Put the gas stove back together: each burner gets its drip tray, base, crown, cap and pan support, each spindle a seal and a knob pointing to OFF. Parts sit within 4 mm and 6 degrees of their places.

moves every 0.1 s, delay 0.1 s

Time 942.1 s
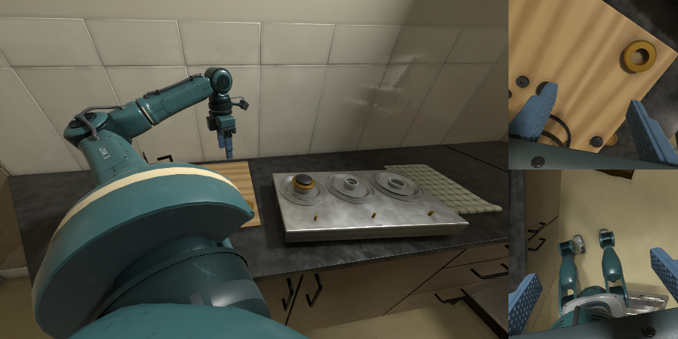C534 R596512249500600500550500413110e586491184 L472574379500600499540499408070e418540331 E560534

L449495503500513500500e482481469
L450496503500511500500
L450498502500510500500
L449499500500509501500
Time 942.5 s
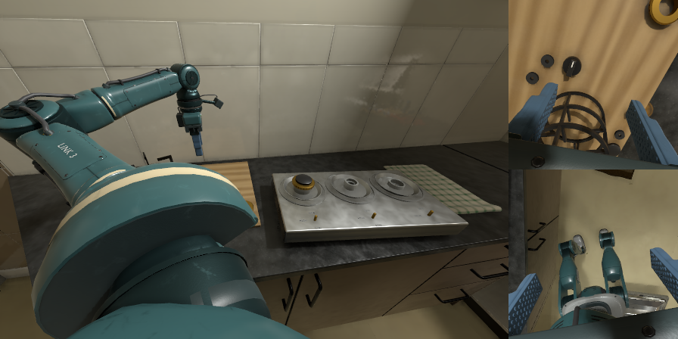C534 R596512249500600500550500413110e586492184 L450573380501600499522499402070e410533318 E560534

L448499499500508501500
L448500498500507500500
L449501498500507500500
L449502499500507501500
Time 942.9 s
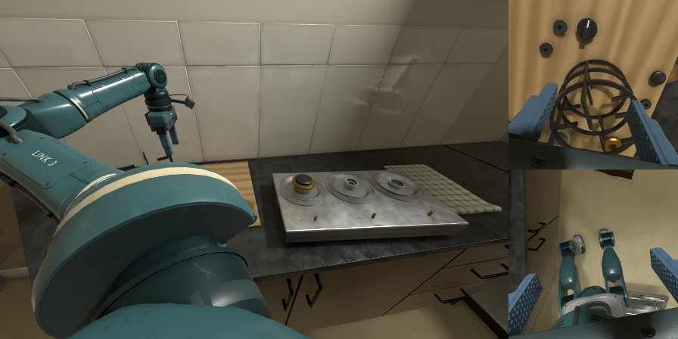C534 R596512249500600500550500413110e586491184 L427572380500600499510499400070e406533309 E560534

L449501499500507501500
L447500499500507500500
L447500498501508500500
L447501498501508501500
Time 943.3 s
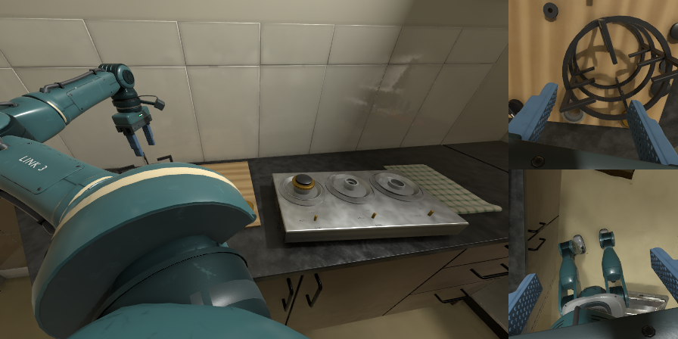C534 R596512249500600500550500413110e586491184 L405573379501600498499498400070e404533305 E560534

L450505500500506501500
L456513503500505501500
L462523505
L467532507
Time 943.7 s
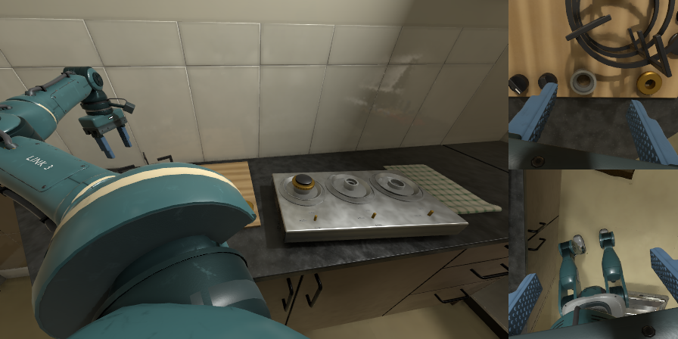C534 R596512249500600500550500413110e586491184 L383576379500600499489499401070e405535308 E560534

L474537508
L483538507
L491538505
L497537503
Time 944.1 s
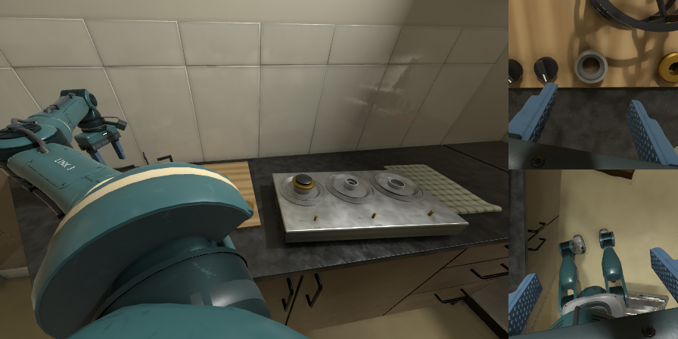C534 R596512249500600500550500413110e586491184 L371591381500600499489499401070e407542315 E560534

L500535501
L501535500
L500532500
L499527500
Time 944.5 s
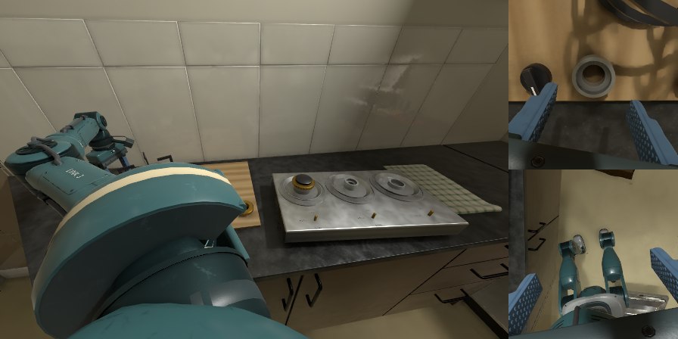C534 R596512249500600500550500413110e586491184 L371607382500600499489499401070e407550315 E560534

L500521500
L501516500
L500510500
hold
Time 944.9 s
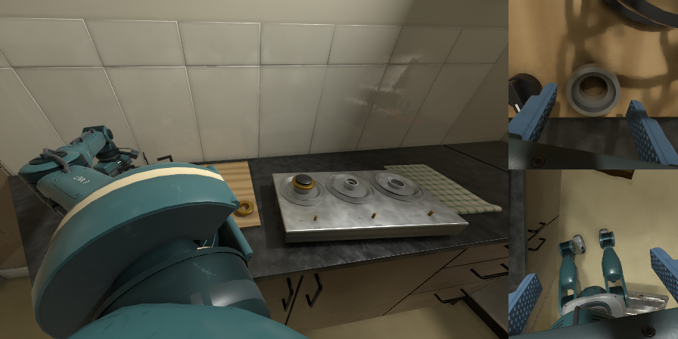C534 R596512249500600500550500413110e586491184 L371617382500600499489499401070e408555316 E560534

hold
hold
L501500500
L501502501
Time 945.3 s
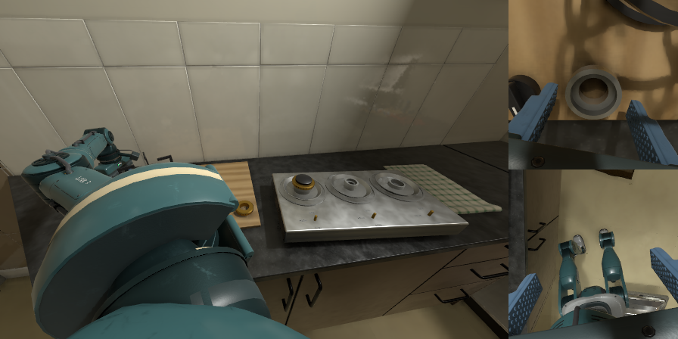C534 R596512249500600500550500413110e586491184 L371618382500600499489499401070e408556316 E560534

L500504500
L500505500
L500506500
L500506501
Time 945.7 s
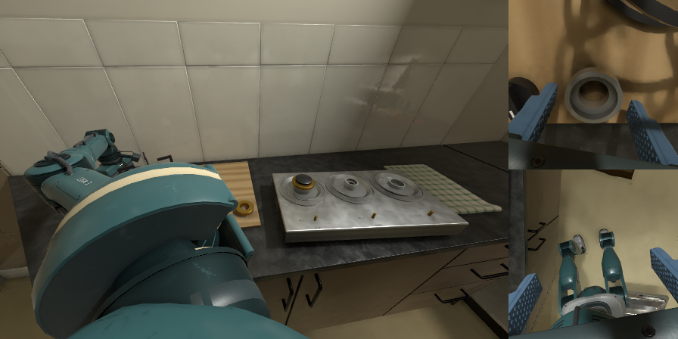C534 R596512249500600500550500413110e586491184 L371619382500600499489499401070e408556316 E560534

L501506501
L501505500
L500505500
L500505500
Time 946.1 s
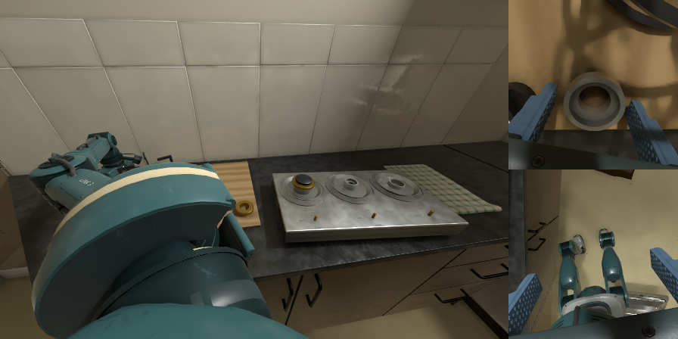C534 R596512249500600500550500413110e586491184 L371622382500600499489499401070e408558317 E560534

L500504500
hold
hold
hold
L500500500500500500460
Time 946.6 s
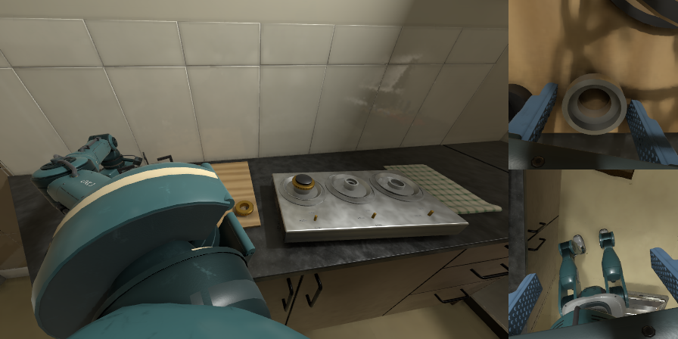C534 R596512249500600500550500413110e586491184 L371623382500600499489499401070e409559317 E560534

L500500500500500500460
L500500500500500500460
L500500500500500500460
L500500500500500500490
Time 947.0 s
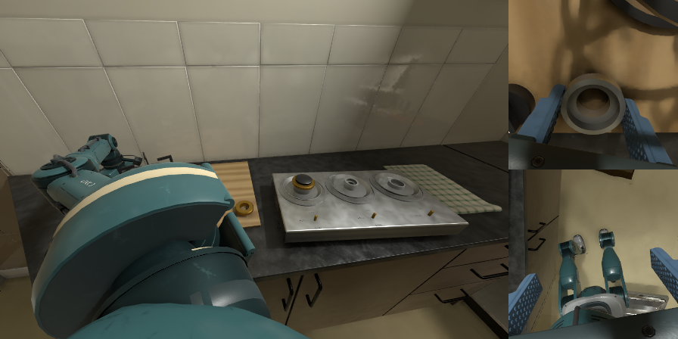C534 R596512249500600500550500413110e586491184 L371623382500600499489499401056e409559317 E560534

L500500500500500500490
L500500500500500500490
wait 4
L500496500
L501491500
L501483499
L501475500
